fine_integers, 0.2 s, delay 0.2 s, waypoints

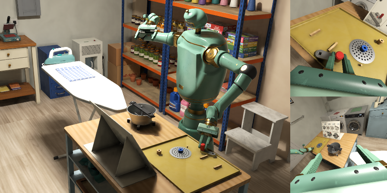R 411 -90 452, 58 67 -46, 73 -68 -7, 110. L 361 656 38, 58 50 -64, 66 -75 0, 23. Base. Camera 1264 1940 967, -37 -84 -39, -92 38 4
41094,-8992,45240,-21680,-8851,-12771,11000,36064,65601,3849,-24390,-9125,-11373,2268,0,0,0

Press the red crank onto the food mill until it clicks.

41138,-8991,45331,-21631,-8946,-12641,11000,36064,65601,8349,-24375,-9167,-11387,1306,-6,-43,0
